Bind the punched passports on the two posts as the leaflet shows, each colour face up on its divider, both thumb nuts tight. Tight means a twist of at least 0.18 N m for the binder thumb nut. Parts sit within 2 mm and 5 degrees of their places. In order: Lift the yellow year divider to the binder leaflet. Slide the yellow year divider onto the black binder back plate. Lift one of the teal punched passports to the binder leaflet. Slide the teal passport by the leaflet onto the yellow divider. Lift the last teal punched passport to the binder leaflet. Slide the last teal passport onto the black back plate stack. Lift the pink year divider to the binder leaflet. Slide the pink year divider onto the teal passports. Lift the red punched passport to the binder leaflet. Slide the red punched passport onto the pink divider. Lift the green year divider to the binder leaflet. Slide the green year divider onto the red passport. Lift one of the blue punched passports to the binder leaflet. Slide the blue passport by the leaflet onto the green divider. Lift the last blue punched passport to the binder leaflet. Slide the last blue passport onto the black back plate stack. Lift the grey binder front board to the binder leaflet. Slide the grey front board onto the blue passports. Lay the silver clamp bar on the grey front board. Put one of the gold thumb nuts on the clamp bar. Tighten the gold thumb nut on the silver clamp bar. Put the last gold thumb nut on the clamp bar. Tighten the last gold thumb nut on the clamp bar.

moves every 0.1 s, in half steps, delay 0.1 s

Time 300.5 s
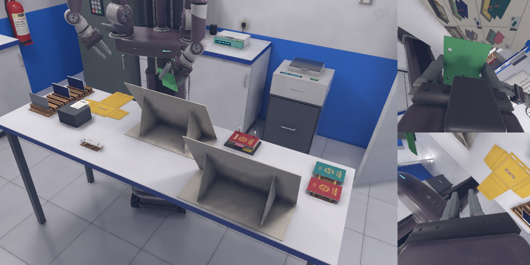C534 R390648639554583514422555472024e381539653 L472669610441581505422446468089e504555621

R391514532485470520500 L604526470505480483500
R394520531485472520500 L604526470505480483500
R397528533486474518500 L604528470503482482500
R400538536486474518500 L604526470503482482500
R401544539489476517500 L601526466504482480500
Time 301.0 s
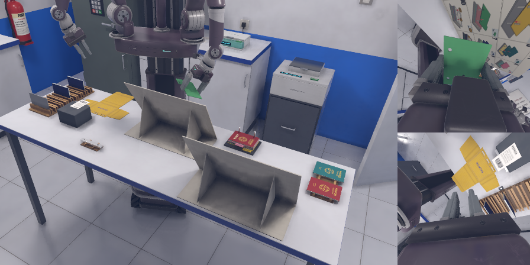C534 R363653646537592512425538446024e372541658 L499676602452588500423458453089e519559618

R401546539489476517500 L599528461504480480500
R402548537487478516500 L595532455506478481500
R404548538487478516500 L593534450504476480500
R403548540489478517500 L592534446505476478500
R403546540489476517500 L591534443505476478500
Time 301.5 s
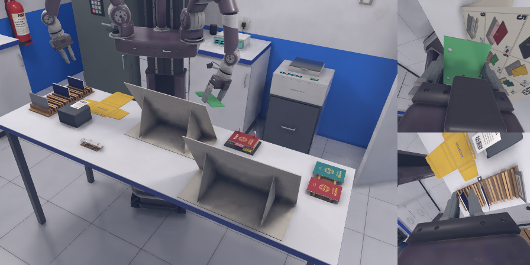C534 R337665656524597506434521428024e357550662 L525684592467594497427473437089e531565614

R404546538487476514500 L591536443506476476500
R404546538487478514500 L591536443504476476500
R411550536489480515500 L589536442503476477500
R424558531490484513500 L589534444503476477500
R445564522494488510500 L583536448504476480500
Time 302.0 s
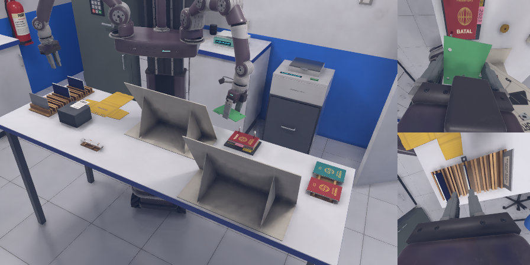C534 R312678665513599499448506415024e343563670 L548694577486599497439489422089e537577607

R469570513497492507500 L571538456503480482500
R487562505498496506500 L553540468502486486500
R497546503 L532540481499492491500
R499526502 L515534491498496495500
R501510503 L505524498
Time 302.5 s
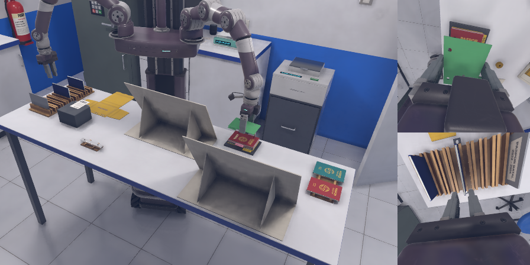C534 R304694667508600496453500411024e335577672 L564704567499600500451499413089e541592603

L500514500
hold
hold
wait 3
L501500503
L501502503
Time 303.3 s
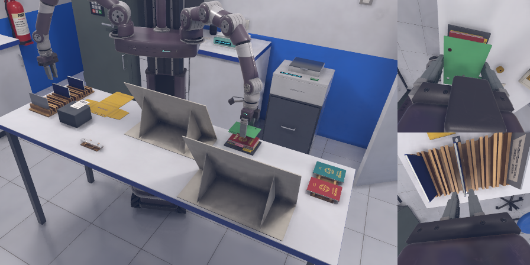C534 R304695668508600496453500412024e335578672 L565708567500600499451499413089e541595602

L499506502
L500508500
L500510500
L502510501
L501510503
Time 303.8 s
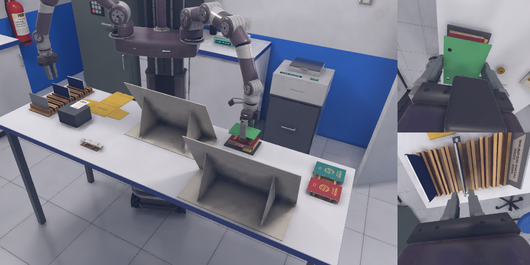C534 R304695668508600496453500412024e335578672 L564710567500600499451499413089e541597602

L501510503
L499512502
L500510500
L502508501
L501506503502500501500
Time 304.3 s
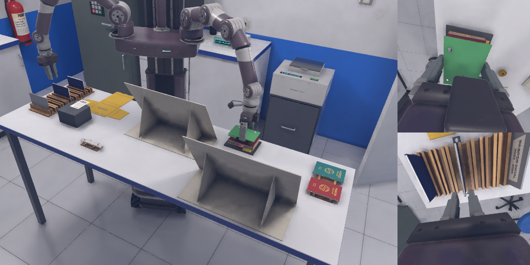C534 R304695668508600496453500412024e335578672 L564713567500600499451499413089e541600601

L501506503
hold
hold
hold
R502514501 L499504502
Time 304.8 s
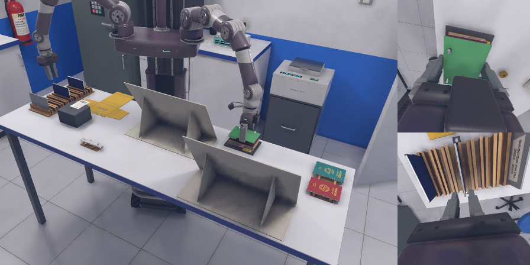C534 R304695668508600496453500412024e335578672 L565714567500600500451500413089e541601601

R502530501 L499508502
R500546500 L499514502
R500554500 L501516503
R500544500 L501512503
R499526502 L500506500
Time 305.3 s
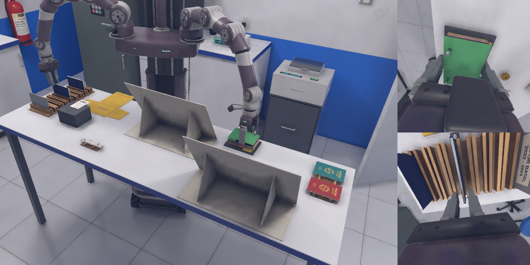C534 R305705667508600496453500412024e332585672 L565718567500600500451500413089e541604601

R501510503
L501500503
L501500503
R499498502500500500476 L501500503500500500514
hold
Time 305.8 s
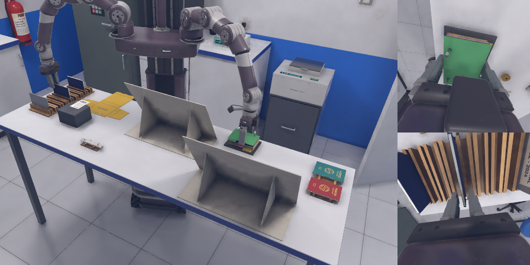C534 R304708667508600496453500412024e331588672 L565718567500600500451500413089e542605601

hold
R502500501
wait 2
R501490503 L500492500
R501478503 L500482500
R501456503 L499464502
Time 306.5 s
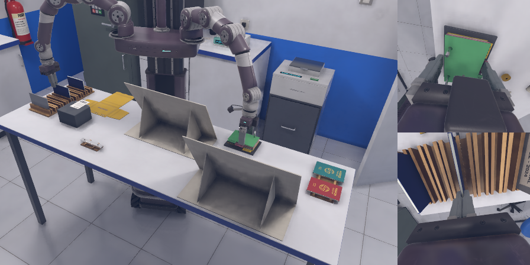C534 R304707667508600496453500411005e331588672 L564718567500600500451500413094e541605601

R501436503 L495446507499502502500
R501416503 L482432516498506506500
R504406502 L465430526499510508500
R512404498501502498500 L442438541498516514500
R523410492503504497500 L424448551497522518500
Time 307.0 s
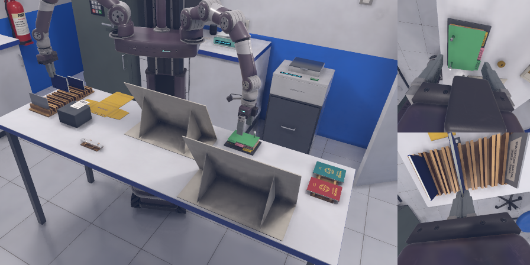C534 R305690667507600496454499411005e337573672 L560704569497600499448497415094e540590603

R546424484506510492500 L418454556495524522500
R568440479509514489500 L416456560495524522500
R588452472510518487500 L413456561496524524500
R598460468513520486500 L413456563496526524500
R604464465513522486500 L413454561497526523500
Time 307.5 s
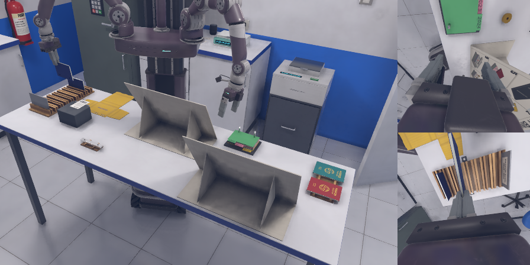C534 R318671663512599501445508417005e349556668 L539692583480598496433484427094e535573610

R604464465513522486500 L414454559497524523500
R603464467511522485500 L417458554495522522500
R602466469511522483500 L420460546496520520500
R603466467513522484500 L421462538497518516500
R603466467513524484500e530486486 L424466531497518516500e470474505
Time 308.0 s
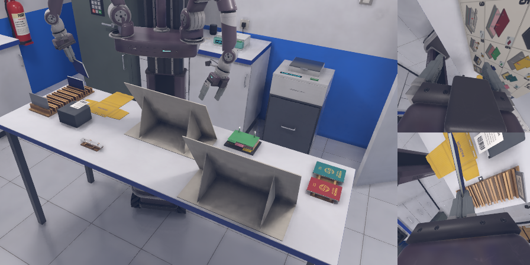C534 R345662654524597509432523430005e362546661 L517681597463593498424468443094e527562617

R603468467511524485500e548480483 L426468525498516514500
R605472468511524485500e550484484 L427468524498514514500
R608478470513524484500e543490481 L428468526498514514500
R609484472514526482500e533494477 L428466526498514514500
R609492474514528482500e528500475 L428468526496514514500
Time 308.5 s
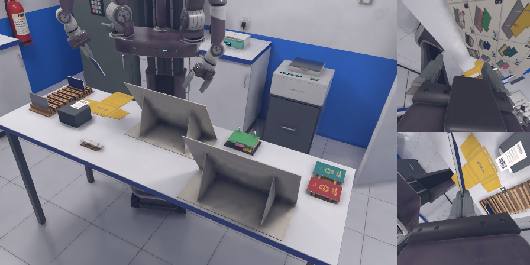C534 R372655646538591515423540450005e375541656 L498672603452588502421458455094e518555620

R612496476514528482500e526504474 L429468524496516514500
R613496474515528480500e526506470 L429466524496516514500
R613496474515530480500e526508470 L429466524498514514500
R612494476514530482500e528508470 L430468523498514514500
R611494477514530482500 L430466523498514514500
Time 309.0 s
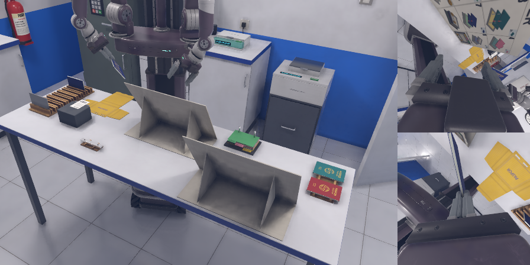C534 R401654639554583517421556476005e383542649 L479664609444583506421449466094e508550624

R610494475515530480500 L429466524496514514500
R609496474515530480500 L430466527496514516500
R601496475512528481500 L431470525496514514500
R592498478511524485500 L432474523499514513500
R570498484509520489500 L439486520497510512500
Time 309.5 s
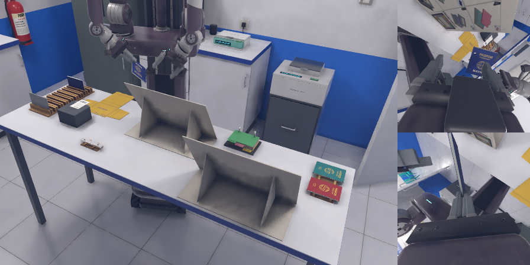C534 R430654633569572513427569504005e393545641 L461656615436576511423440478094e498546629

R544498488506514492500 L450500516498506510500
R520498493 L465508511
R507498499 L478510506
L490506502
L497502501
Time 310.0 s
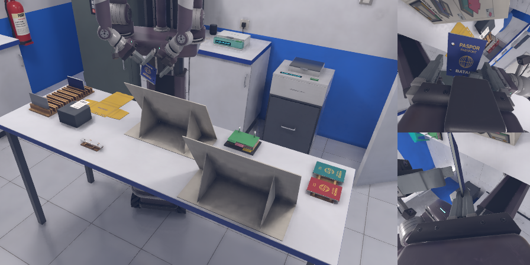C534 R440653630574567509432572514005e399547638 L449657618433573514426435482094e492548629

hold
hold
hold
Re502504512 L497502503e501506509
L491508505e496510505
L489512506
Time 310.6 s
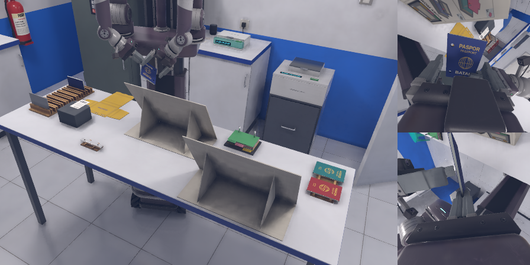C534 R440654630574567509432572514005e399547639 L449657618433573514426435482094e491549629

L487514505
L485516505
L486514503497500501500
L490510502
L495504502
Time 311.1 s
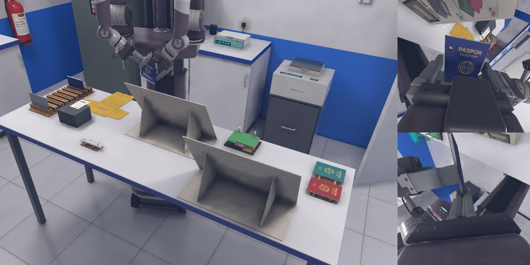C534 R440653630574567509432572514005e399547639 L445661619433572514426435483094e488553628

L498500504500500500500
hold
L499498502500500500482
hold
hold
